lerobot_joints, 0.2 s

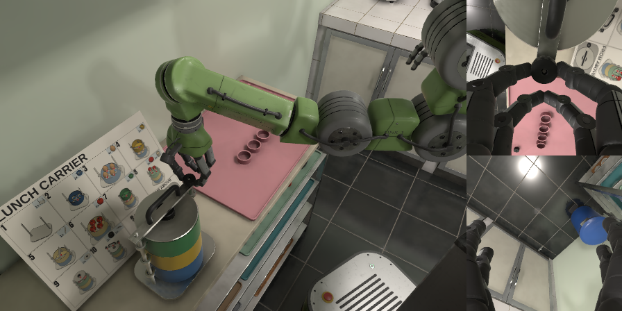R joints 32 -25 79 57 123 145 26, 409 -397 201, 0 0 -100, 42 91 0, 126, tips 18 -74 147, 18 74 147, -18 74 147, -18 -74 147. L joints 53 -7 82 36 124 144 -79, 356 554 244, 0 0 -100, 86 50 0, 21, tips 21 18 146, 18 -19 146, -18 -5 146, -18 5 145. Torso joints 832. Base. Camera -148 760 859, 59 -37 -72, -53 -85 0
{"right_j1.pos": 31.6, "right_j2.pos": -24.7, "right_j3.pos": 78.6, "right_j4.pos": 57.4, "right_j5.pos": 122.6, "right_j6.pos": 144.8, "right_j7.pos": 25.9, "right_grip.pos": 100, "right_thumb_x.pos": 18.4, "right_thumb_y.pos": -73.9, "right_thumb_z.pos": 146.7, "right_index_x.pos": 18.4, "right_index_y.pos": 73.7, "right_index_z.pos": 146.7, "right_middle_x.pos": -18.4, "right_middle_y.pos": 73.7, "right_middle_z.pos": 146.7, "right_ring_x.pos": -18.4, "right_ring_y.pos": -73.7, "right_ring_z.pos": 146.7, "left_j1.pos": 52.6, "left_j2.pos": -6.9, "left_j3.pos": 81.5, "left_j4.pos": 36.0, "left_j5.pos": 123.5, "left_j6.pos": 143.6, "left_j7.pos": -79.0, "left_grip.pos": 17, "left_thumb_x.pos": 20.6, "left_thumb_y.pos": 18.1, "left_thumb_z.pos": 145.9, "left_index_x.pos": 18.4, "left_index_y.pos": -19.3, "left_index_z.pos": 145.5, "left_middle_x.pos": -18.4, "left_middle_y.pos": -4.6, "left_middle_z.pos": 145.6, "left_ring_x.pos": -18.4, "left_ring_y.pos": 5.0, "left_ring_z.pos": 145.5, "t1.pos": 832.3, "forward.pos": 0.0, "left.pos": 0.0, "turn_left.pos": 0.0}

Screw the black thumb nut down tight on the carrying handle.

{"right_j1.pos": 31.6, "right_j2.pos": -24.6, "right_j3.pos": 78.5, "right_j4.pos": 57.4, "right_j5.pos": 122.6, "right_j6.pos": 144.8, "right_j7.pos": 25.9, "right_grip.pos": 100, "right_thumb_x.pos": 18.4, "right_thumb_y.pos": -73.8, "right_thumb_z.pos": 146.7, "right_index_x.pos": 18.4, "right_index_y.pos": 73.6, "right_index_z.pos": 146.7, "right_middle_x.pos": -18.4, "right_middle_y.pos": 73.6, "right_middle_z.pos": 146.7, "right_ring_x.pos": -18.4, "right_ring_y.pos": -73.6, "right_ring_z.pos": 146.7, "left_j1.pos": 52.6, "left_j2.pos": -8.2, "left_j3.pos": 84.1, "left_j4.pos": 34.2, "left_j5.pos": 124.3, "left_j6.pos": 142.6, "left_j7.pos": -88.3, "left_grip.pos": 5, "left_thumb_x.pos": 18.7, "left_thumb_y.pos": -5.6, "left_thumb_z.pos": 134.5, "left_index_x.pos": 20.4, "left_index_y.pos": 13.6, "left_index_z.pos": 128.5, "left_middle_x.pos": -18.4, "left_middle_y.pos": 27.0, "left_middle_z.pos": 124.0, "left_ring_x.pos": -18.4, "left_ring_y.pos": -26.6, "left_ring_z.pos": 123.9, "t1.pos": 832.4, "forward.pos": 0.2, "left.pos": -0.1, "turn_left.pos": 0.0}
